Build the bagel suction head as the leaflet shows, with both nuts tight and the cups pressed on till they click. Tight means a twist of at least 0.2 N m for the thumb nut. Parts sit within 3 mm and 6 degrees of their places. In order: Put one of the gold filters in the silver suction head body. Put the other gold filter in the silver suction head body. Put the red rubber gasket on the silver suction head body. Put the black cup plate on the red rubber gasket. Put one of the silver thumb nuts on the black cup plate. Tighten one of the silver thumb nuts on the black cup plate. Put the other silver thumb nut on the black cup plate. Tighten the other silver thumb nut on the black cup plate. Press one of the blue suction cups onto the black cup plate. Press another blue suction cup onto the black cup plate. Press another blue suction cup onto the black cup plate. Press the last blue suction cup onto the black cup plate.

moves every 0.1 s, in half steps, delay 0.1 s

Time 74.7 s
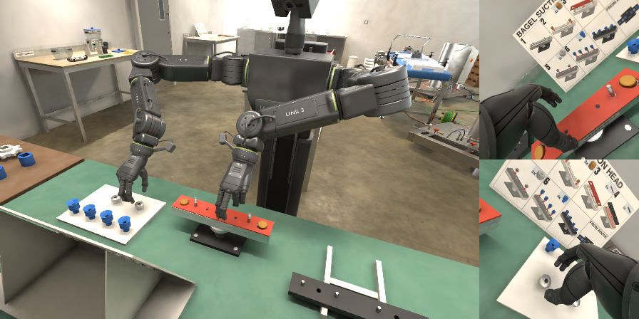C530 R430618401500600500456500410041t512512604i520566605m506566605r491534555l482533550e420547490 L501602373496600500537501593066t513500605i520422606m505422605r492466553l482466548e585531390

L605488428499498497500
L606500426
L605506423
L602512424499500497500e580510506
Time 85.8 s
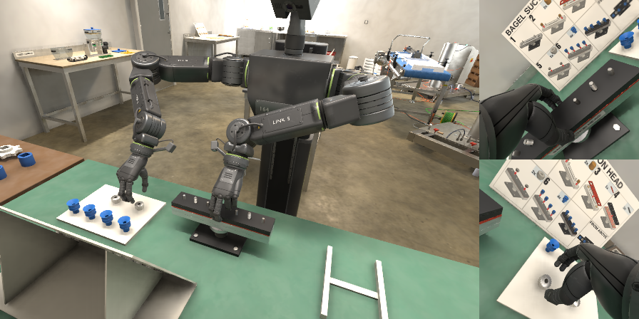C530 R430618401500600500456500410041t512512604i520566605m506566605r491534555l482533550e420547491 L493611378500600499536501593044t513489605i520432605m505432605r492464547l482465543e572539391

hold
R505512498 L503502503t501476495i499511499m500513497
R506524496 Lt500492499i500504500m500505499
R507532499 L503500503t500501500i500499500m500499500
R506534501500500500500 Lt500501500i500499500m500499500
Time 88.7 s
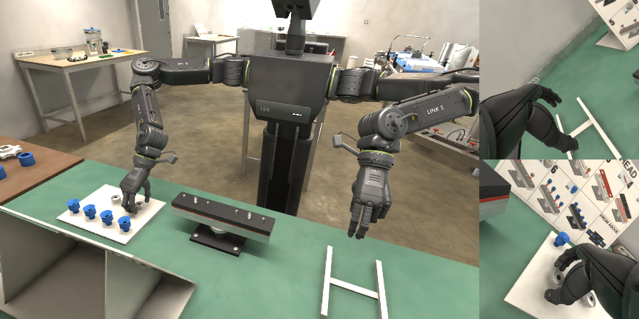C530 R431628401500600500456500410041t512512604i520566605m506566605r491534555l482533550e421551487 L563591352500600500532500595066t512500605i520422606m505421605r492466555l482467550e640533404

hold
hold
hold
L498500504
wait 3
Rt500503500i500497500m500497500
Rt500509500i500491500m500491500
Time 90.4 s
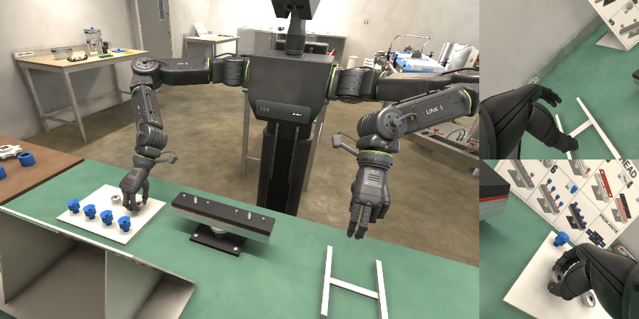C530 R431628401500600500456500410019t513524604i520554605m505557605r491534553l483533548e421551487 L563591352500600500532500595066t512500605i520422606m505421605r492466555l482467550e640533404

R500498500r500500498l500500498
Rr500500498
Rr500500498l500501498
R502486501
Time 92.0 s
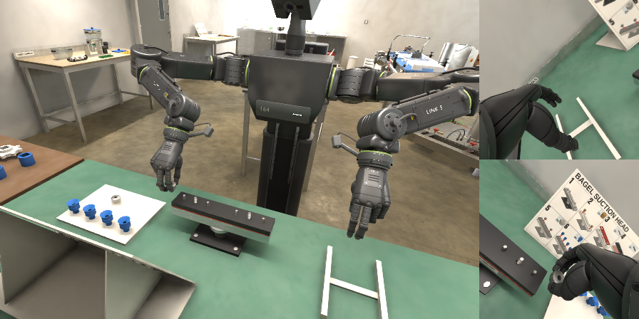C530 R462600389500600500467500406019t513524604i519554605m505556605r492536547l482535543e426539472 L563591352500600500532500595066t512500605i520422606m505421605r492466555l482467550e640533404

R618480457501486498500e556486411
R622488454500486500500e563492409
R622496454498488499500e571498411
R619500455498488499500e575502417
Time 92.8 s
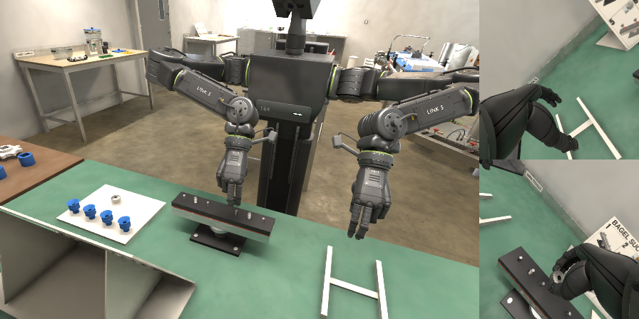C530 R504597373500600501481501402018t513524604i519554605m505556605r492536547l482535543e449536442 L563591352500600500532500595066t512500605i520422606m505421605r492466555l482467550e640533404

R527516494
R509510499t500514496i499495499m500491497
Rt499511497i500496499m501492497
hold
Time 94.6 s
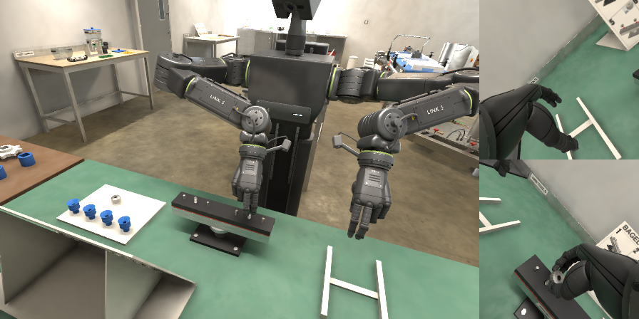C530 R511601372500600500481500402019t512523604i520553605m505557605r492536547l482535543e454539438 L563591352500600500532500595066t512500605i520422606m505421605r492466555l482467550e640533404

R498508504
R498508504
R499508502
R498510504
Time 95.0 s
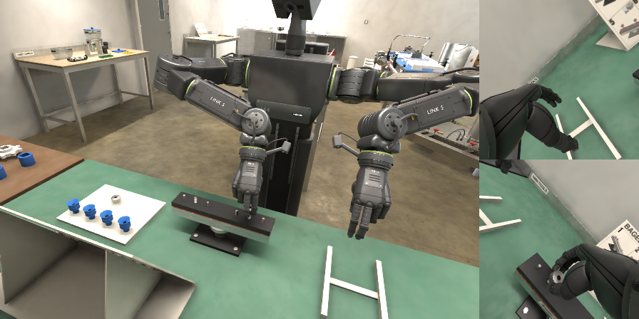C530 R511603372500600500481500402019t513524604i520554605m505556605r492536547l482535543e454540438 L563591352500600500532500595066t512500605i520422606m505421605r492466555l482467550e640533404

R498510504
R498510504
R498510504
R498508504t500512496
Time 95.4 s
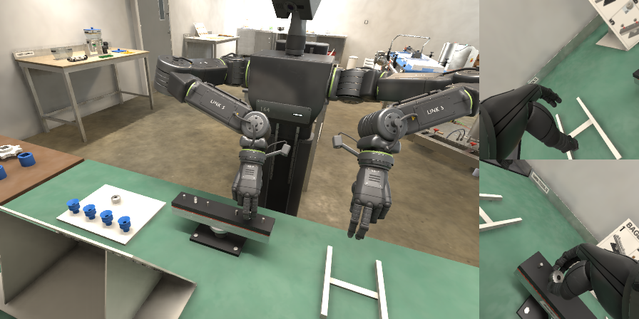C530 R511605372500600500481500402019t514524604i520554605m505557605r492536547l482535543e454541437 L563591352500600500532500595066t512500605i520422606m505421605r492466555l482467550e640533404

Rt500513496i498494498m500491497
R498498504t500516495i498493498m500490496
hold
hold
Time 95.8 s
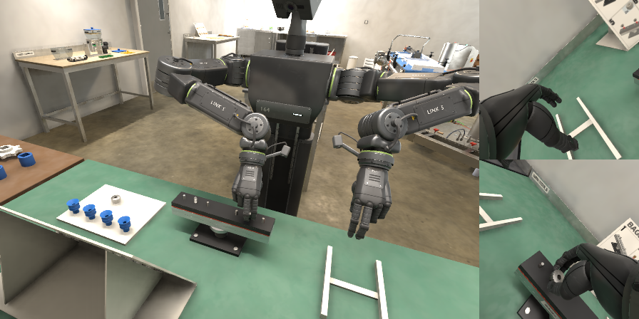C530 R511605372500600500481500402018t514525604i520554605m506557605r492536547l482535543e454541437 L563591352500600500532500595066t512500605i520422606m505421605r492466555l482467550e640533404

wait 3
Rt500510497i499496499m500494498
Rt500502500i500499500m500499500
R498498504t500499500i500501500m500501500
Rt500498500i500501500m500501500
Rt500498500i500502500m500502500
Rt500498500i500502500m500502500
Rt500493500i499508500m500507500r500500501l500499502
Rt499492500i500508500m500506500r500499503l500499503
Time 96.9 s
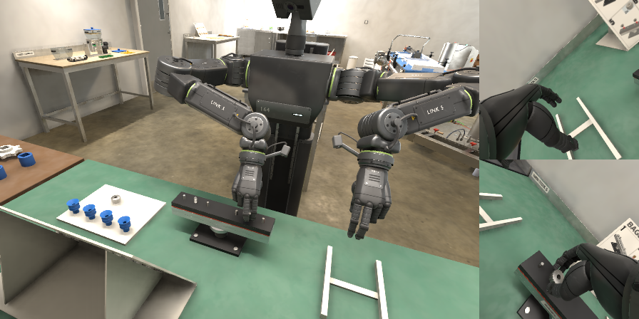C530 R511605372500600500481500402025t514522604i520558605m506560605r492536547l482535543e454541437 L563591352500600500532500595066t512500605i520422606m505421605r492466555l482467550e640533404

Ri500506500r500497504l501498505
Rt499496500m500501500r500499505l500499503
Rl500500502
Rr500500502l500500501
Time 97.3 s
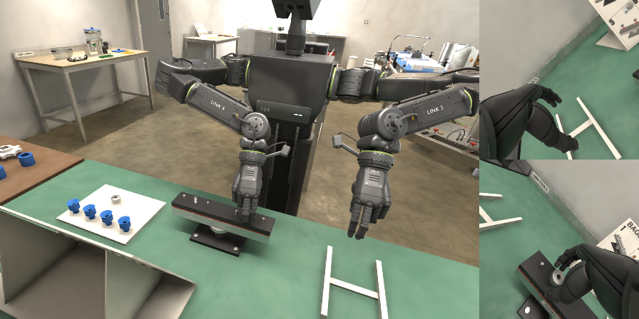C530 R511605372500600500481500402039t513514604i520565605m506566605r492533551l482533547e454541437 L563591352500600500532500595066t512500605i520422606m505421605r492466555l482467550e640533404

R499498497r500500502l500500501
R503498482r500500502l501499502
R506496472r500500502
R504498469l500500501
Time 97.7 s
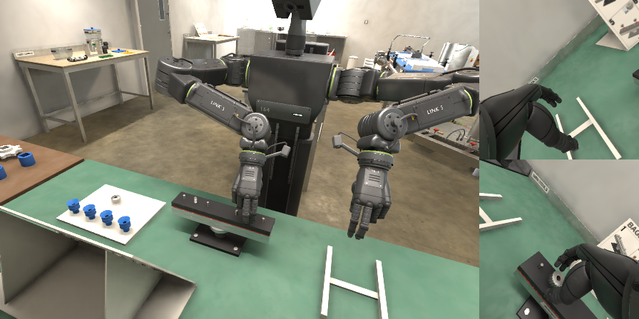C530 R511605371500600500481500402040t513513604i520565605m506566605r492534554l482533549e455542437 L563591352500600500532500595066t512500605i520422606m505421605r492466555l482467550e640533404

R501498472
R498498475t500503500
R494498478t499506500
R488500482t498509500
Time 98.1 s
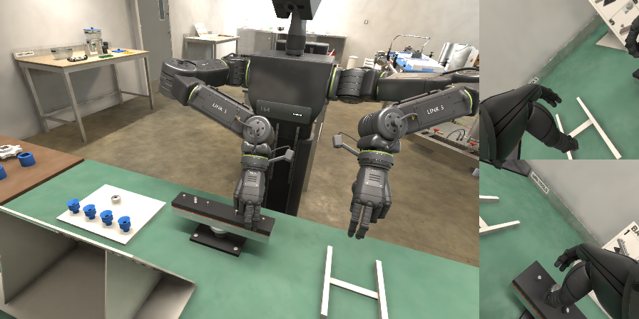C530 R512605366500600500481500402047t514506605i520565605m506566605r492534555l482533550e458543435 L563591352500600500532500595066t512500605i520422606m505421605r492466555l482467550e640533404

R482500486t497511500
R477500492t495512499
R475500498t492510499
R472502505t489509499
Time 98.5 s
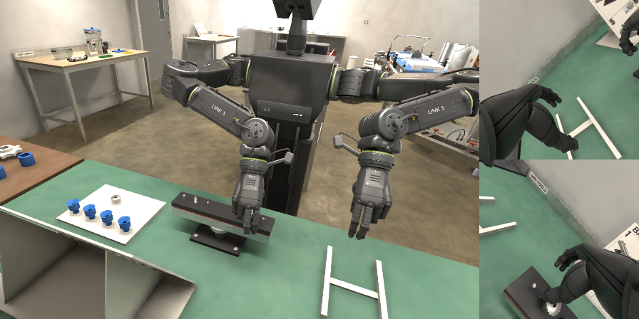C530 R511605363500600500481500402042t520511605i520565605m506566605r492534555l482533550e459543435 L564591352500600500532500595066t512500605i520422606m505421605r492466555l482467550e640533404

R473502512t487504499
R480502522t490497500
R489500526t493493500
R498498525t497492501e491492507
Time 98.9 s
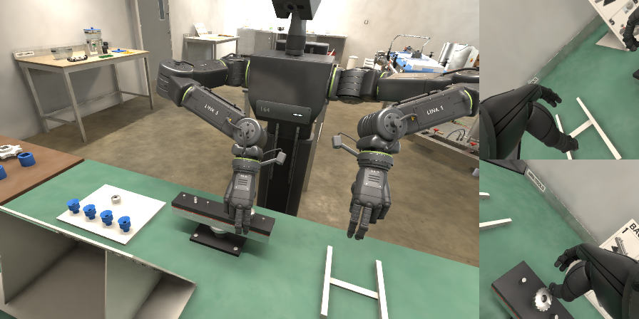C530 R507605363500600500481500402030t509523603i520565605m506566605r492534555l482533550e455543436 L563591352500600500532500595066t512500605i520422606m505421605r492466555l482467550e640533404

R503498523t500491501
R508498521t503492501
R514498517t505494501
R519498512t506496500
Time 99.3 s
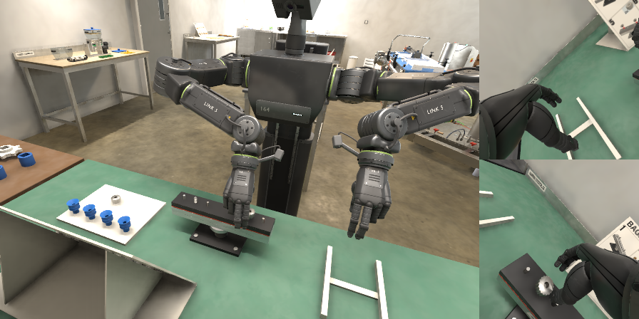C530 R507605367500600500481500402039t506514604i520565605m506566605r492534555l482533550e454542438 L563591352500600500532500595066t512500605i520422606m505421605r492466555l482467550e640533404

R521500507t507498500
R520500500t507500500
R516500494t506502500
R512500488t504504500
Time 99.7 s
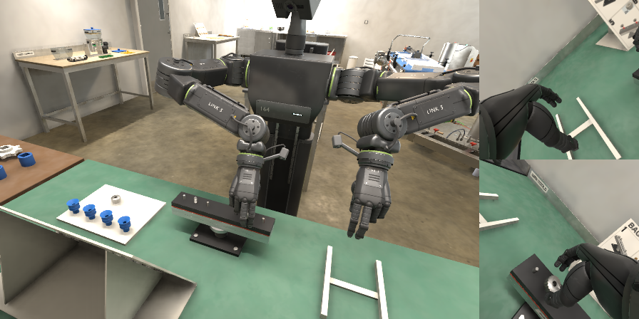C530 R510605369500600500481500402045t511508604i520565605m506566605r492534555l482533550e455542437 L563591352500600500532500595066t512500605i520422606m505421605r492466555l482467550e640533404

R507500483t503505500
R502500481t501506500
R497498481t499507500
R489498484t498508500
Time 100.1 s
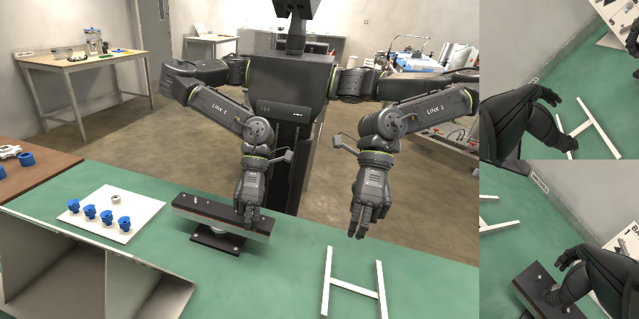C530 R512606366500600500481500402045t516508604i520565605m506566605r492534555l482533550e458543435 L563591352500600500532500595066t512500605i520422606m505421605r492466555l482467550e640533404

R481498488t497509500
R477500492t495508500
R475500498t492506500
R474500504
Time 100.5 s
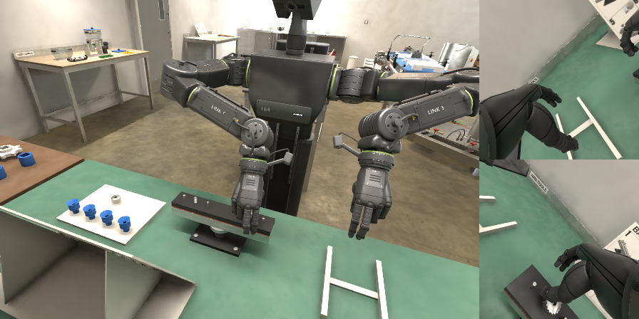C530 R511605363500600500481500402040t521513605i520565605m506566605r492534555l482533550e458543435 L564591352500600500532500595066t512500605i520422606m505421605r492466555l482467550e640533404

R475502513t488502500
R478502521t488497500
R484502526t489492500
R495502526t493489500e491494507
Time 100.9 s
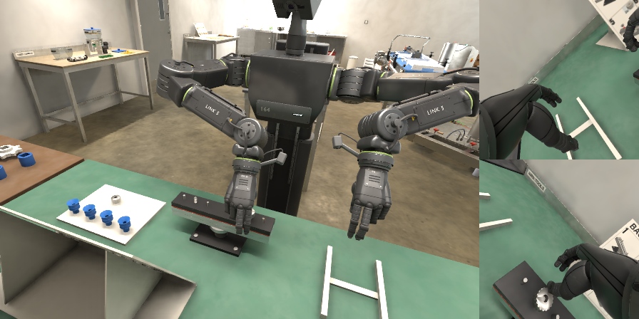C530 R507605363500600500481500402029t513524604i520565605m506566605r492534555l482533550e455543436 L563591352500600500532500595066t512500605i520422606m505421605r492466555l482467550e640533404

R503502523t497487500
R509500519t501491500
R514498517t503494500
R517498512t504496501
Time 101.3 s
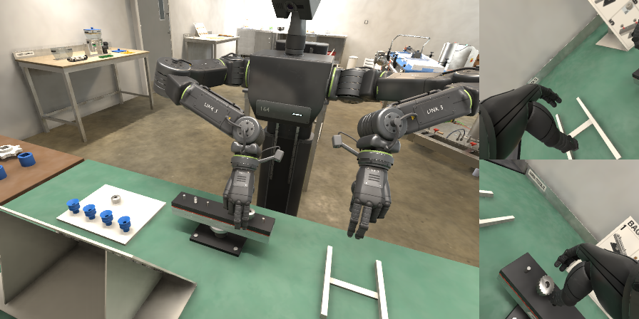C530 R507606367500600500481500402041t505512604i520565605m506566605r492534555l482533550e454542438 L563591352500600500532500595066t512500605i520422606m505421605r492466555l482467550e640533404

R519498506t505499501
R520500500t505501501
R516500494t505503500
R512498488t505504500
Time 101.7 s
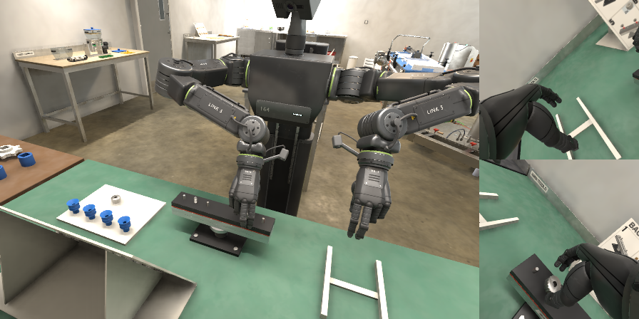C530 R510606368500600500481500402046t509507604i520565605m506566605r492534555l482533550e455543437 L563591352500600500532500595066t512500605i520422606m505421605r492466555l482467550e640533404

R505496483t504505500
R500496480t503508500
R493496480t501509500
R488498482t499511500
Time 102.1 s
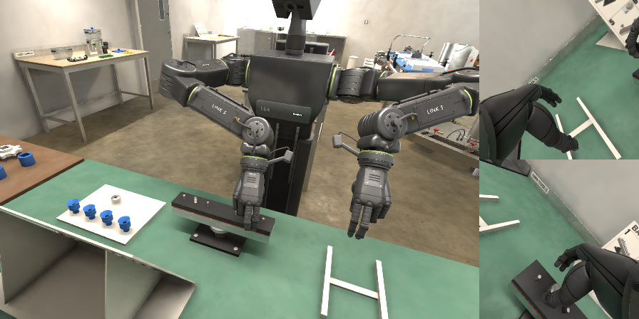C530 R512606366500600500481500402047t515506605i520565605m506566605r492534555l482533550e458543435 L563591352500600500532500595066t512500605i520422606m505421605r492466555l482467550e640533404

R482500486t497512499
R477500492t494512499
R475500498t492508499
R472500503t490505499
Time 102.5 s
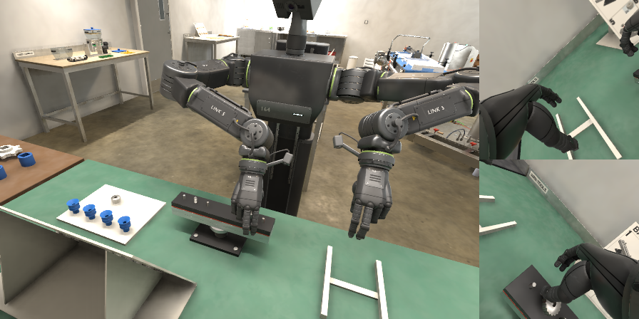C530 R511606363500600500481500402039t521515604i520565605m506566605r492534555l482533550e458544435 L564591352500600500532500595066t512500605i520422606m505421605r492466555l482467550e640533404

R477500512t490500500
R483500519t491496500
R488500523t493493501e488492508
R496500524t497491501
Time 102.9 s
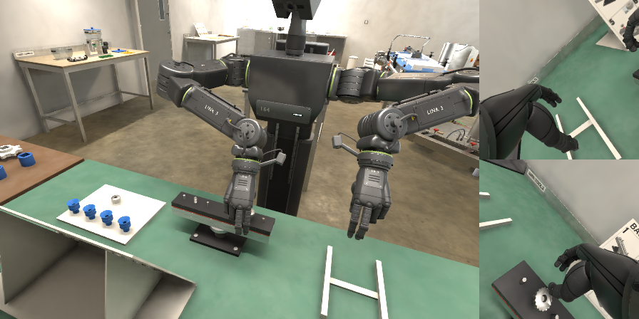C530 R507606363500600500481500402030t510523603i520565605m506566605r492534555l482533550e455544436 L563591352500600500532500595066t512500605i520422606m505421605r492466555l482467550e640533404

R502500525t500489501
R508500521t503491501
R511500516t505493501
R509498508t506496501
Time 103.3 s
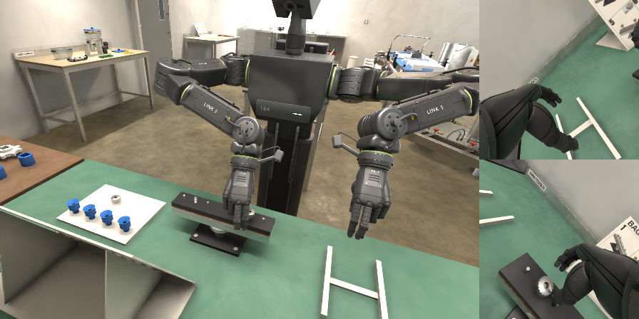C530 R507606367500600500481500402040t506513604i520565605m506566605r492534555l482533550e454542438 L563591352500600500532500595066t512500605i520422606m505421605r492466555l482467550e640533404

Rt506498500
Rt506500500
Rt506502500
Rt506503500
